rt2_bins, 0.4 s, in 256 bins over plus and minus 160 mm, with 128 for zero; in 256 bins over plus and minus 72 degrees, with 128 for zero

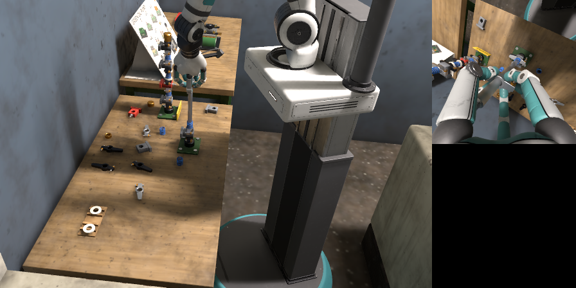R 321 -185 282, -11 -37 -92, 78 54 -31, 31, tips 0 -28 147, 14 -5 147, 15 22 146, -9 12 146, -27 -9 146. Base. Camera 618 1005 937, -26 -76 -60, -96 28 6

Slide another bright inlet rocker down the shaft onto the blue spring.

0 128 128 91 119 131 128 233 128 128 128 128 128 128 130 129 129 127 128 128 128 128 128 128 128 128
